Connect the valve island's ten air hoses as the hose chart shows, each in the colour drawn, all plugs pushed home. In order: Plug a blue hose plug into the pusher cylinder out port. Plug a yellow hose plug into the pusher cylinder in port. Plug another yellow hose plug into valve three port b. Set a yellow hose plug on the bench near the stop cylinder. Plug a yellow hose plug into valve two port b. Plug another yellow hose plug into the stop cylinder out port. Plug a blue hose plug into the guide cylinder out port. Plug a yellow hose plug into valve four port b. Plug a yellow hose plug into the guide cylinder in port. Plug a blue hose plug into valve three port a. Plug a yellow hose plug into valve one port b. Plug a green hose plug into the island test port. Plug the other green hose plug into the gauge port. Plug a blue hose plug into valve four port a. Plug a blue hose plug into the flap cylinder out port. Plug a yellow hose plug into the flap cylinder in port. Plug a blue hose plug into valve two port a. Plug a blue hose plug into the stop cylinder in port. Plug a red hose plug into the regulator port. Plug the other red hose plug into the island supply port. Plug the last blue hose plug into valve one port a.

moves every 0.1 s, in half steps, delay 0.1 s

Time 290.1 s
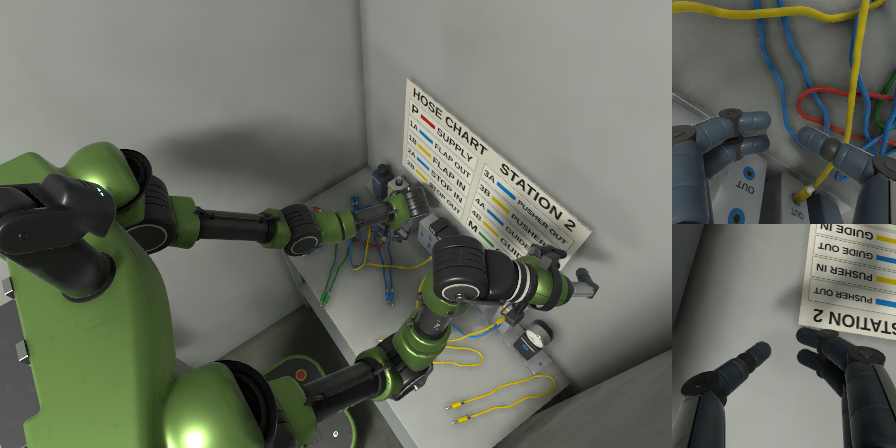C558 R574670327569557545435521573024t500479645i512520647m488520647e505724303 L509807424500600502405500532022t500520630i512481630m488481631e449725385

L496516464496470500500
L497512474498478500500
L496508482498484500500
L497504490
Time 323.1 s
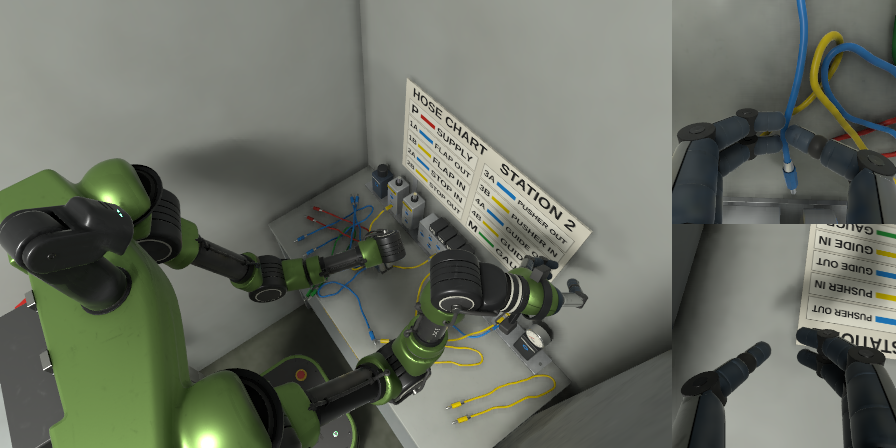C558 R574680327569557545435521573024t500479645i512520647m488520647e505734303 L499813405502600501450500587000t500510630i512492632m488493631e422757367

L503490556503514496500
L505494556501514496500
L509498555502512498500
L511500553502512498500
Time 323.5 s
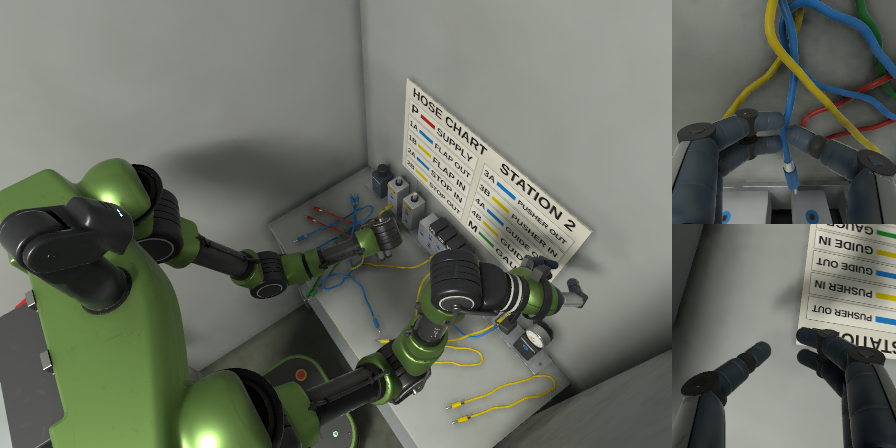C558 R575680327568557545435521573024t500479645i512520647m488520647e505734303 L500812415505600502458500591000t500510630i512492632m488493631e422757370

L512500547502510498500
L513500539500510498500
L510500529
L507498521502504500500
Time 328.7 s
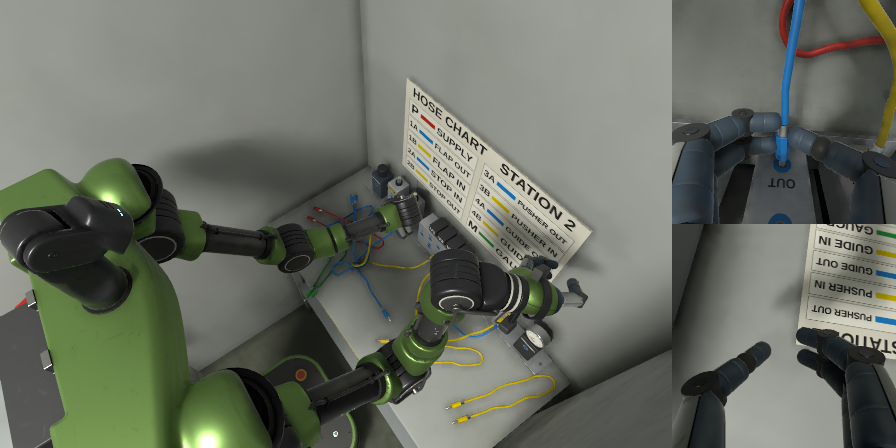C558 R574680327569557545435521573024t500479645i512520647m488520647e505734303 L517813435512599507445500584005t500511628i512490630m488488630e441743382

L498496500499506506500
L496492500495512511500
L498494502495510509500
L502496504
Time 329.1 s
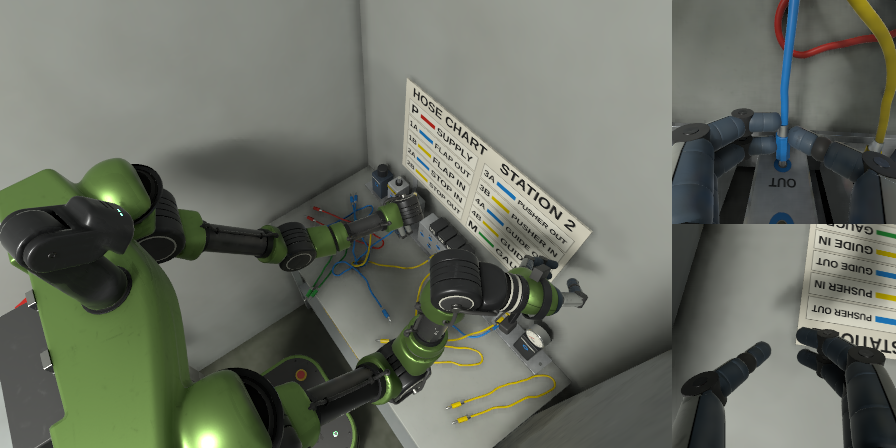C558 R574680327569557545435521573024t500479645i512520647m488520647e505734303 L517812435508600505449500586005t500511628i512490630m488488630e442742382

L504496503
L504496503
L507498505
L507498505
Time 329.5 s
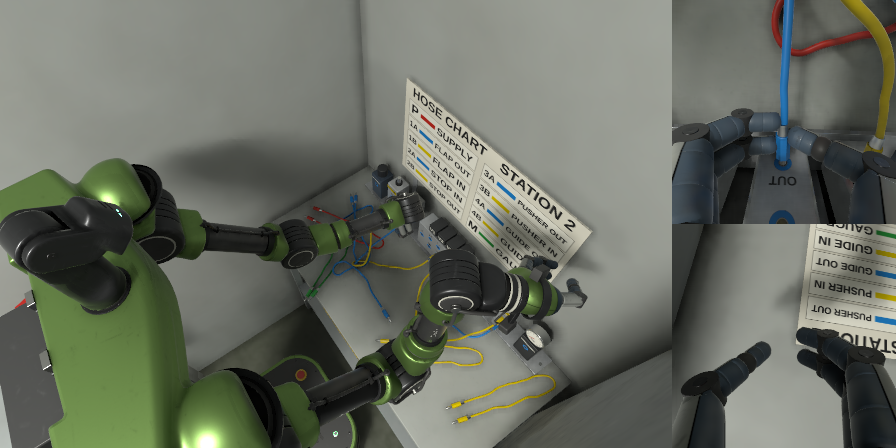C558 R574680327569557545435521573024t500479645i512520647m488520647e505734303 L517812435507600504450500587005t500511628i512489630m488488630e444740383

L507498505
L507496505
L509496505
L511496507
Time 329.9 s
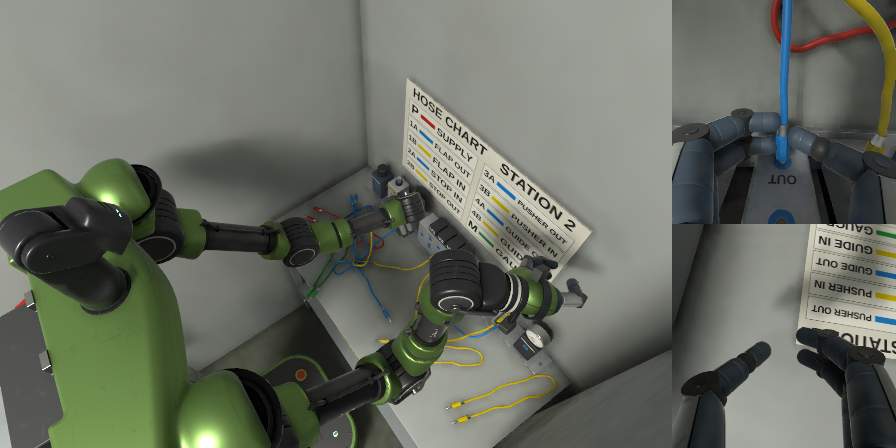C558 R574680327569557545435521573024t500479645i512520647m488520647e505734303 L518813436507600504450500587005t500511628i512489630m488488630e445739384

L511498507
L513496508
hold
hold
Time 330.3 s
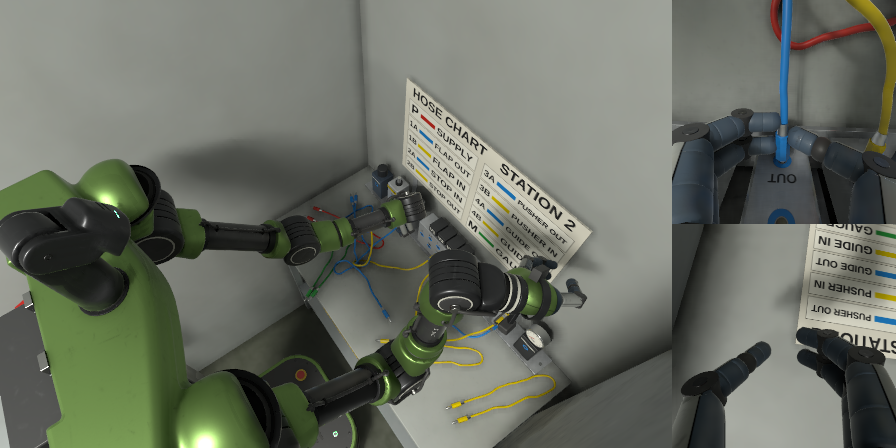C558 R574679327569557545435521573024t500479645i512520647m488520647e505734303 L518813436507600504450500587005t500511628i512489630m488488630e446738385

L511496507
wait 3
L511492505
hold
L509492505
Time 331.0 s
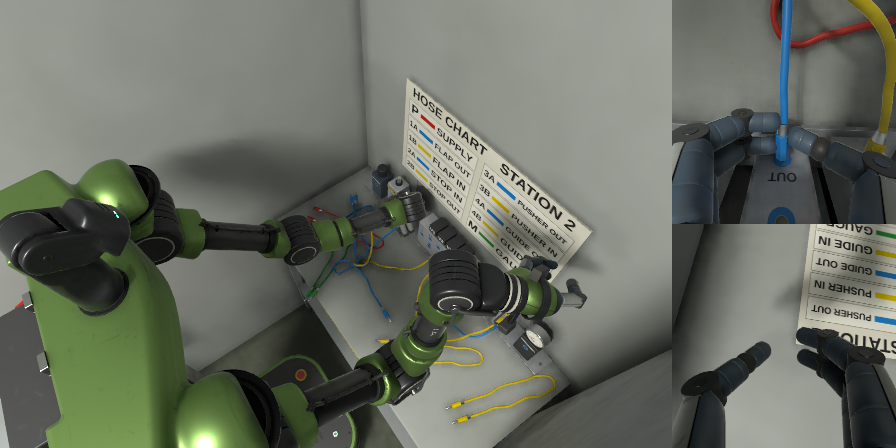C558 R574680327569557545435521573024t500479645i512520647m488520647e505734303 L519812436507600504450500587005t500511628i512489630m488488630e446738385

hold
hold
hold
hold
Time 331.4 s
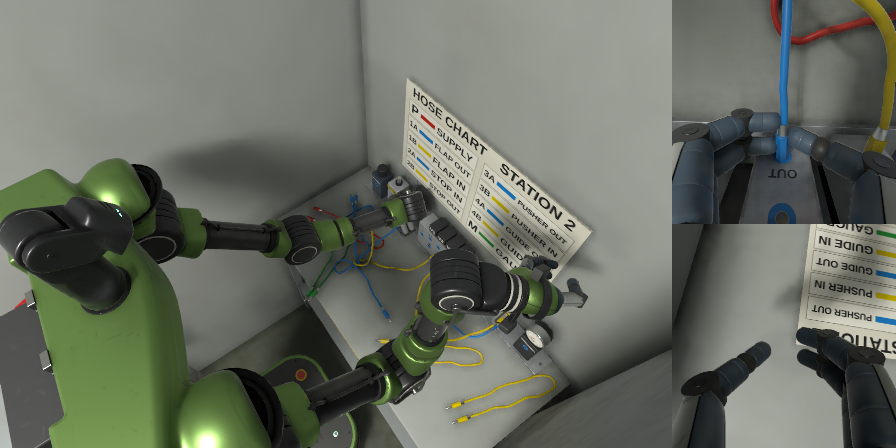C558 R574680327569557545435521573024t500479645i512520647m488520647e505734303 L519812436507600504450500587005t500511628i512489630m488488630e447738385

L502496502
L500498500
L498498498
L496498499
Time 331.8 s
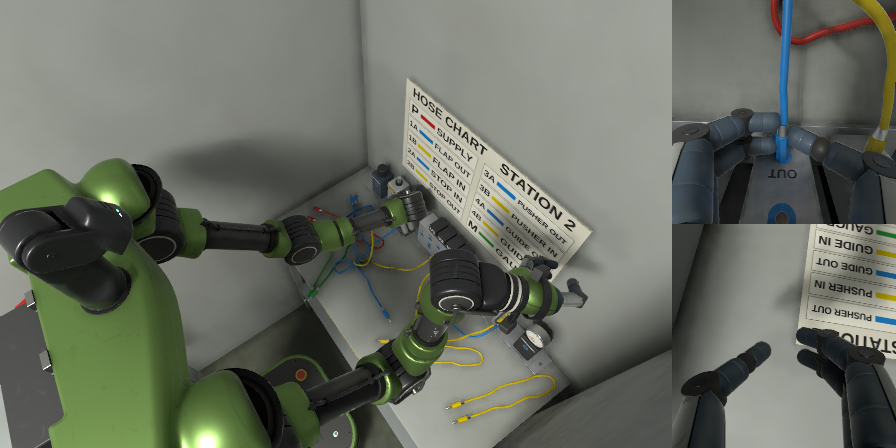C558 R574680327569557545435521573024t500479645i512520647m488520647e505734303 L519812436507600504450500587005t500511628i512489630m488488630e446738385

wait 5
L496498497
hold
hold
hold
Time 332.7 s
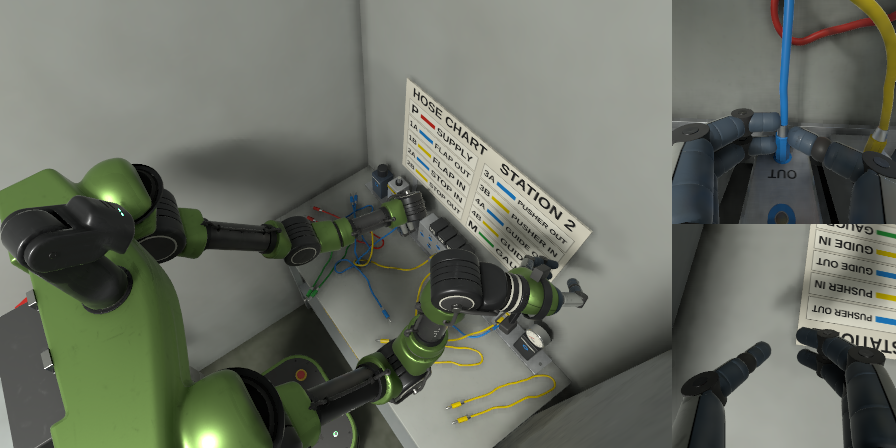C558 R575680327568557545435521573024t500479645i512520647m488520647e505734302 L519812436507600504450500587005t500511628i512489630m488488630e446739384

Lt500487491i500510494m500511493
Lt500494496i500504497m500505497
L498498498t500503501i500497500m500498500
Lt500506501i500494500m500495500
Lt500506502
Lt500506501m500496500
Lt500502500m500499500
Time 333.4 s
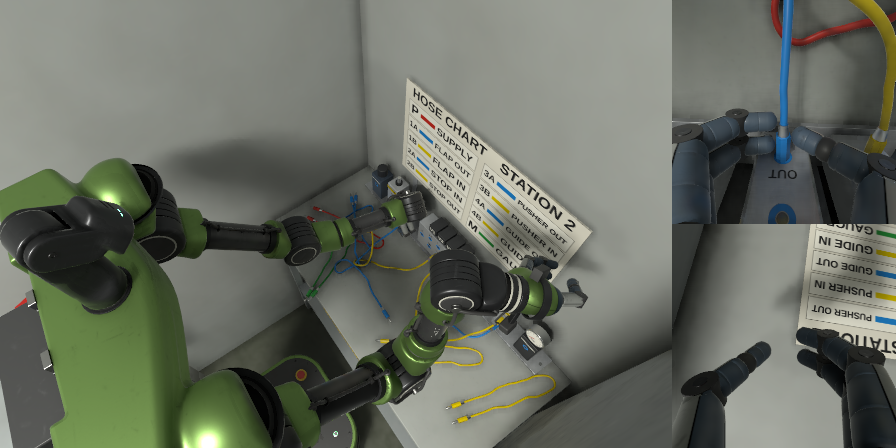C558 R574680327569557545435521573024t500479645i512520647m488520647e505734303 L519812436507600504450500587014t500516629i512485630m488484630e446738384

hold
Lt500499500
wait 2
R496508497504504501500 L491484495502500498500
R493522495513510504500 L485466492501500496500
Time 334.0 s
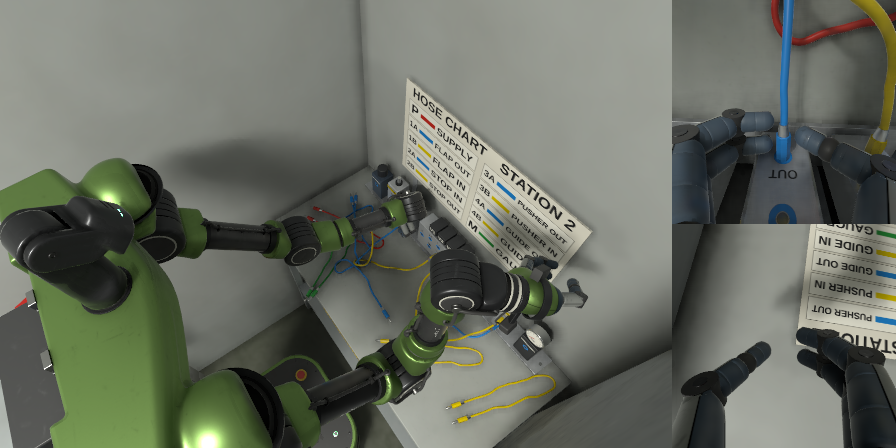C558 R574680327569557545435521573024t500479645i512520647m488520647e505734303 L519812436507600504450500587017t500518629i512483630m488483630e446738384

R489540493521516507500 L470446486503496494500
R485552492530520510500 L458434485503490494500t500501500i500499500m500499500
R485560492532522514500 L445436493505478491500
R485562492534524516500 L438446504505468489500t500502500i500498500m500498500
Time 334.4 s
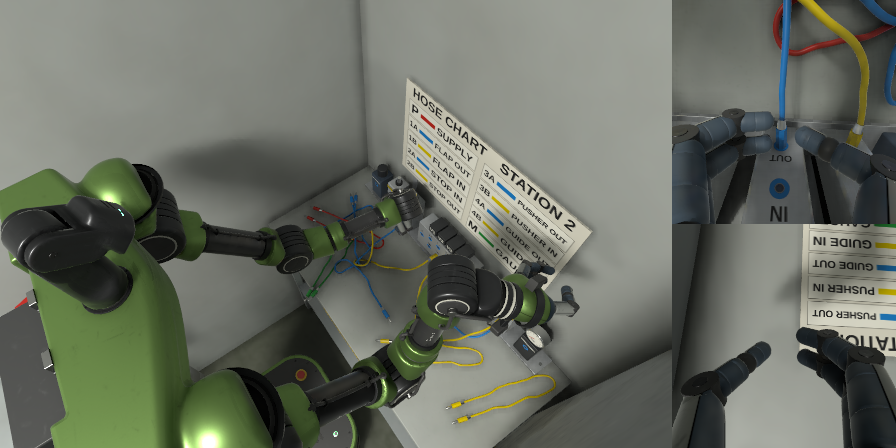C558 R573686326570555546441509580024t500479645i512520647m488520647e501739300 L515804434510599506448500585018t500518629i512483630m488483630e438745381

R487560492534524516500 L437458512503460490500t500502500m500498500
R489560491534524516500 L439468516502458488500t500502500i500498500m500498500
R489560491532522518500 L440472518502458486500
R489562491533522520500 L440474520502458486500
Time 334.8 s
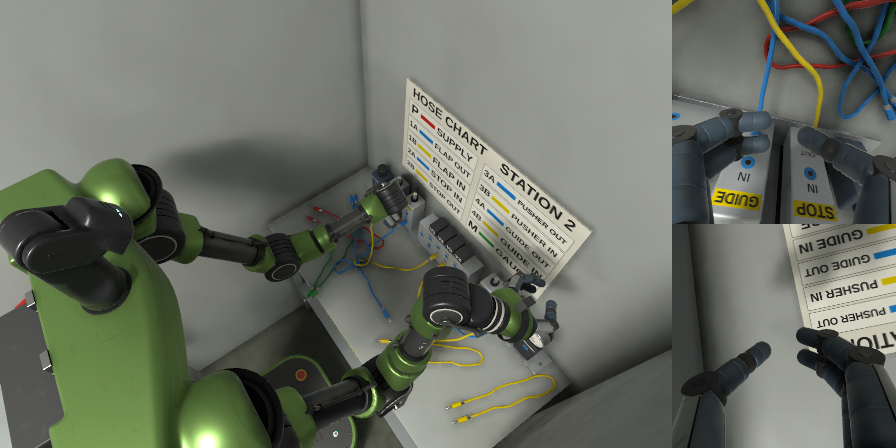C558 R571697325572551547453486587024t500479645i512520647m488520647e494745296 L504796436516598512430502572022t500520630i512481630m488481631e430751380

R487560490532522518500 L440474518500460484500
R487558490534522518500 L438476518500460482500
R485558490536522516500 L439478516501462478500
R485558492538520513500 L441480515501464476500
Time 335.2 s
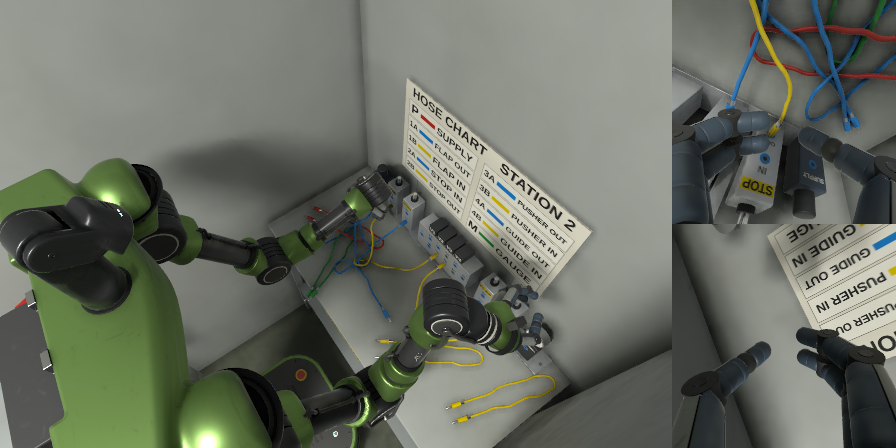C558 R570708323573549547469463587024t500479645i512520647m488520647e489751292 L494791440522596517415510552023t500521630i512480630m488480631e423755379

R485558492538520511500 L441482515503468473500
R487558490538520511500 L441482515502468471500
R485560490536518514500 L442482517500468470500
R485560490536518516500 L444484517498468470500
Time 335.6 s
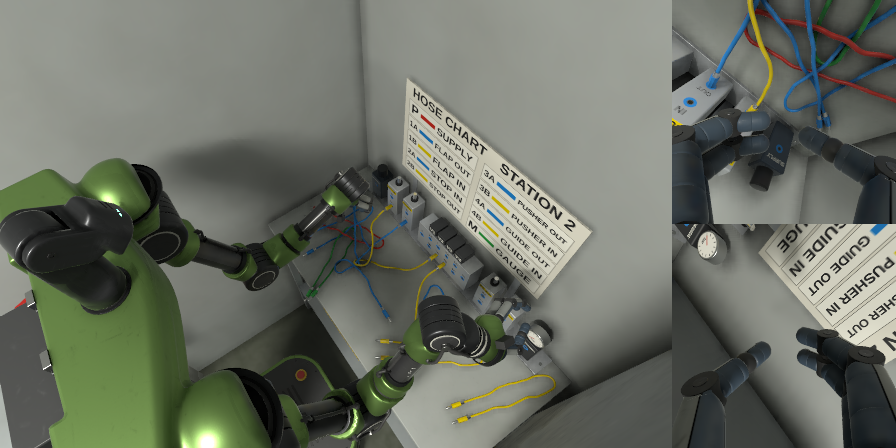C558 R567719322576544549483441579024t500479645i512520647m488520647e480756285 L484788443534591524409525533023t500521630i512480630m488480631e413759377

R485558490537518520500 L444486519496468470500
R486558488535518522500 L442488521495468472500
R486558488535518522500 L440488524493470473500
R488560487533518522500 L443488525491470473500
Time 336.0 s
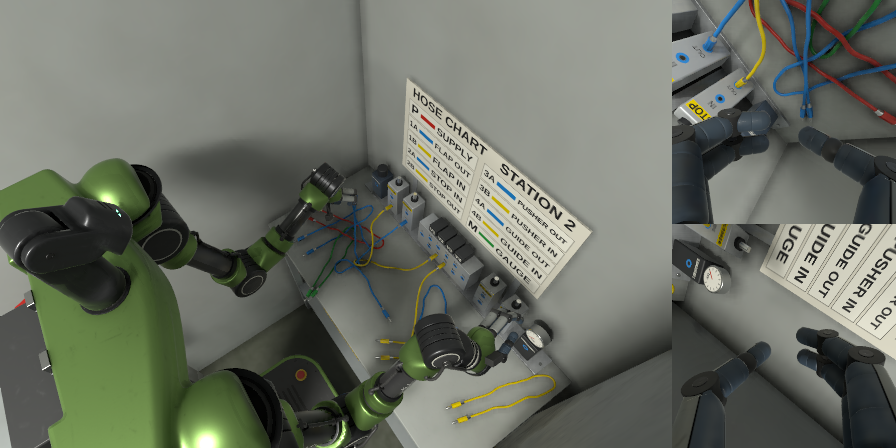C558 R565730320577541550499423564024t500479645i512520647m488520647e473760279 L474785447545584531410542514023t500521630i512480630m488480631e404762374

R488558487533518524500 L448492523491472475500
R488558487532518526500 L456496518491476479500
R490556487530518527500 L466498514494482483500
R492554485530518527500 L475498509495488489500
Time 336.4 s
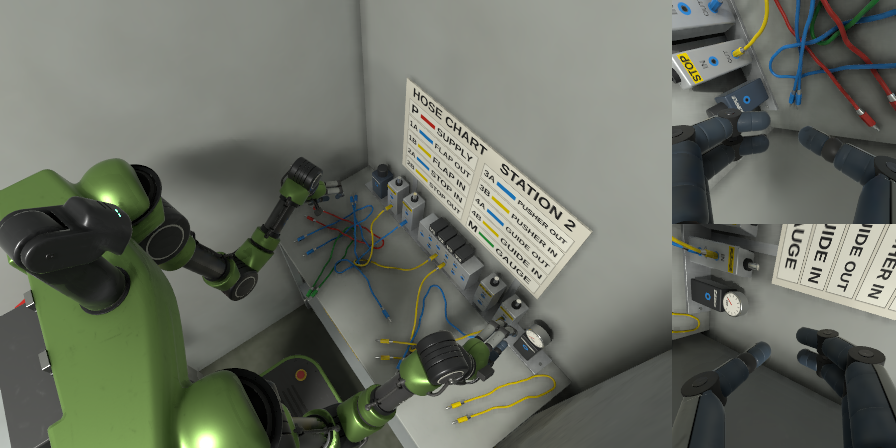C558 R563741318577541549518413546024t500479645i512520647m488520647e466762274 L464784451552578534418556496023t500521630i512480630m488480631e398763373

R494554483528518529500 L487498506
R494552483528520529500
R494552483526520529500
R492552483526522529500
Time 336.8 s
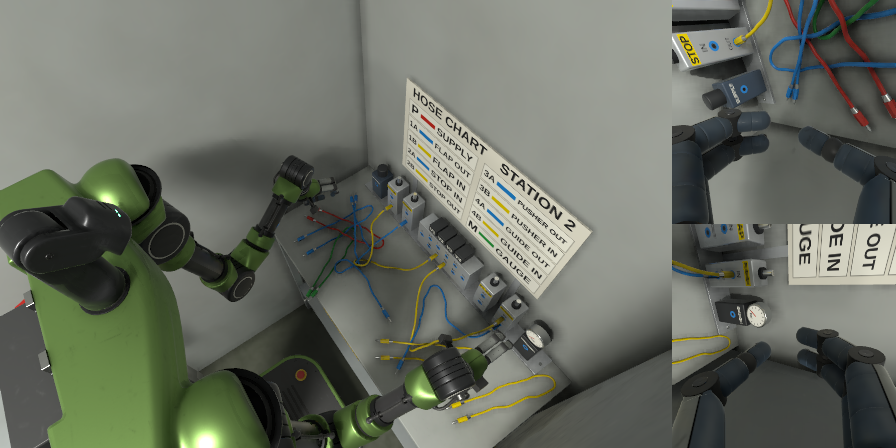C558 R562751315575546548537411526024t500479645i512520647m488520647e463763272 L461784453554577535421560490023t500521630i512480630m488480631e396763372

R492550483524522529500
R494550483522524530500
R494550483522524532500
R494548485520526532500
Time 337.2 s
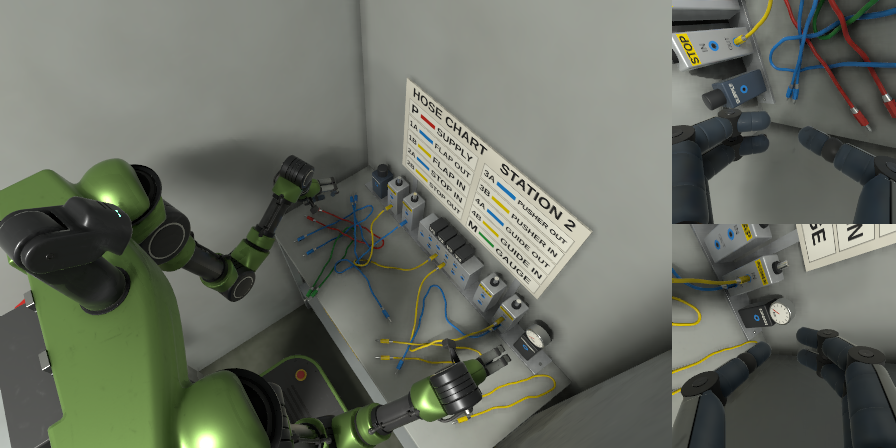C558 R561761313573552545556417506024t500479645i512520647m488520647e460764270 L461784453554577535421560490023t500521630i512480630m488480631e396763372

R494544485518526530500
R494542487516526530500
R494540487516526530500
R494540487514528531500
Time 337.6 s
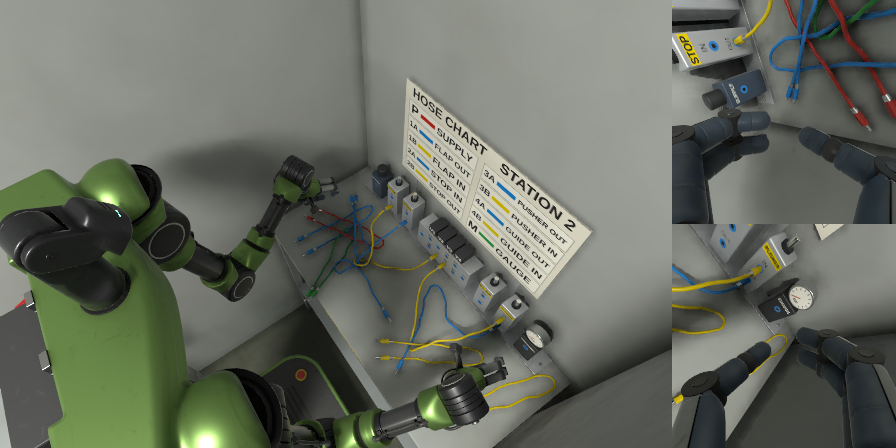C558 R560770310569561540570430487024t500479645i512520647m488520647e460764269 L462784453554577535421560490023t500521630i512480630m488480631e396763372

R497540488514530531500
R497540490512530531500
R497536490510530531500
R497534490506530532500
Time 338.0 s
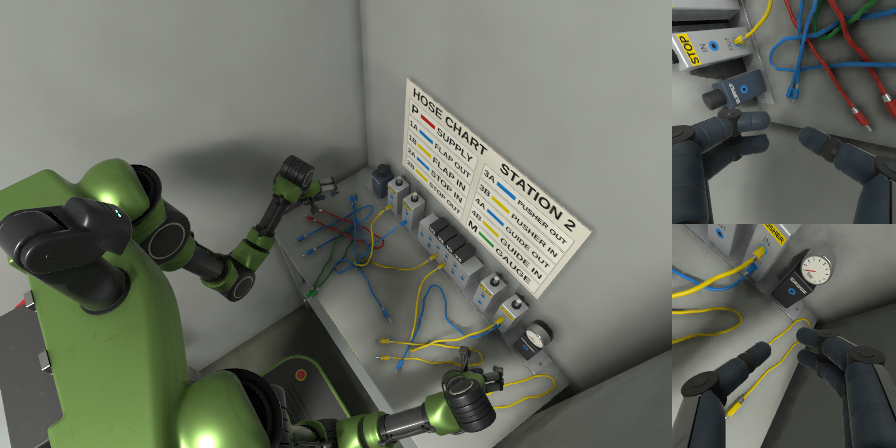C558 R559778308563570534578446467024t500479645i512520647m488520647e461764269 L462784453554577535421560490023t500521630i512480630m488480631e396763372

R499534490504530532500
R499534490502532532500
R499534490502532530500
R497534490500532530500
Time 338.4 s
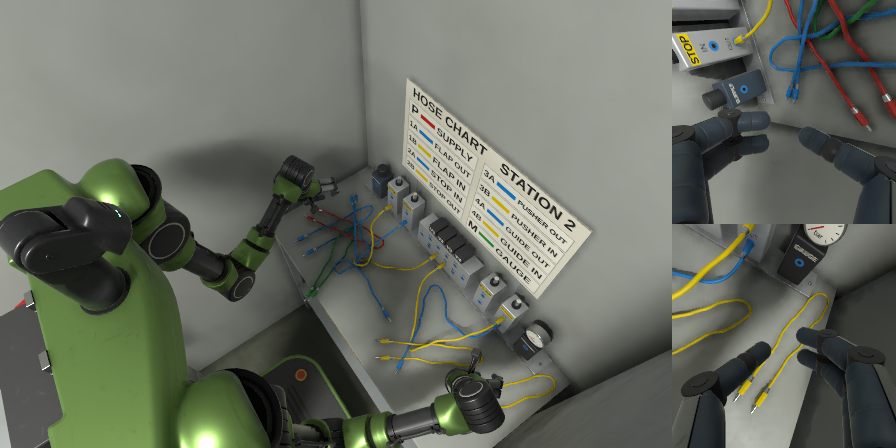C558 R559784306553581525579463450024t500479645i512520647m488520647e464763269 L462784453554577535421560490023t500521630i512480630m488480631e396763372

R499532490498532531500
R499530492496532531500
R497532494496532529500
R497532494493534527500
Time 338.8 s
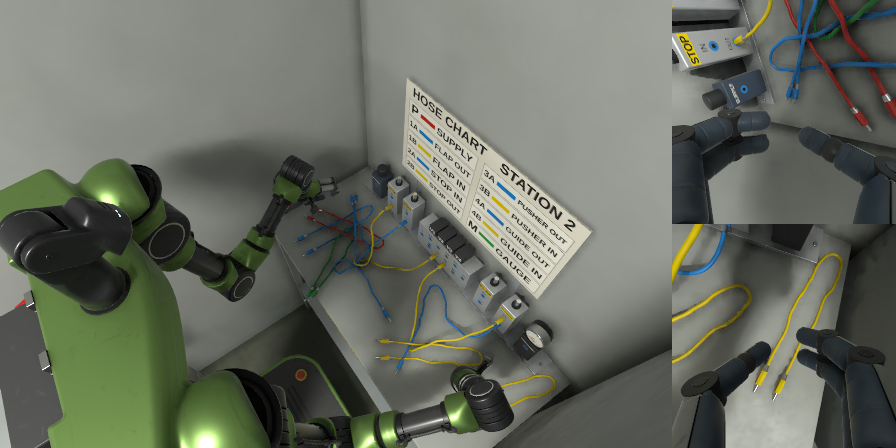C558 R559791304540590514573478435024t500479645i512520647m488520647e468762270 L462784453554577535421560490023t500521630i512480630m488480631e396763372

R497532492493536525500
R497532492493538523500
R499530492495538521500
R499530492493538521500
